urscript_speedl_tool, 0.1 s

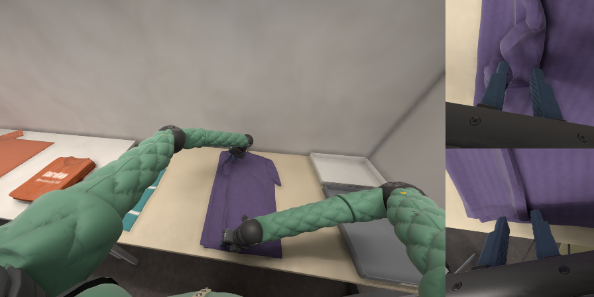R 9 782 226, -46 88 7, 88 47 -12, 27. L 55 775 764, -46 89 7, 88 46 -13, 27. Base. Camera 821, 0 66 75, 100 0 0

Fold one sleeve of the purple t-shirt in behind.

speedl(in_tool([0.006, 0.001, -0.061, -0.25, -0.01, 0.01]), a=5) # right
rq_move(192) # right
speedl(in_tool([-0.009, 0.000, -0.062, -0.21, -0.02, 0.01]), a=5) # left
rq_move(192) # left
set_base([0.000, 0.000, 0.00])
